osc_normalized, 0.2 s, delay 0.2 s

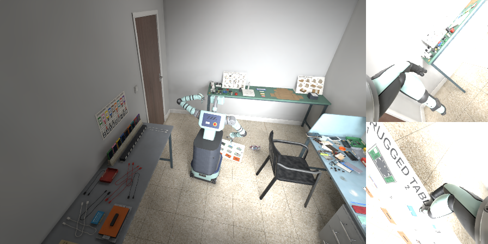R 467 -274 256, -34 -8 -94, 94 0 -34, 0, tips 13 34 104, 17 43 105, 4 42 105. L 494 239 921, 34 0 -94, -94 0 -34, 81, tips 13 10 103, 18 -89 104, 3 -89 105. Base. Camera -1864 -363 2147, 78 30 -55, 36 -93 -1

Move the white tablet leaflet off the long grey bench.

[0.085, 0.002, -0.046, 0.000, 0.000, 0.000, 1.00, 0.000, 0.000, 0.000, 0.000, 0.000, 0.000, 0.000, 0.000, 0.000, 0.002, 0.000, -0.001, 0.000, 0.000, 0.000, -1.00, 0.000, 0.000, 0.000, 0.000, 0.000, 0.000, 0.000, 0.000, 0.000, 0.000, 0.000, 0.000]
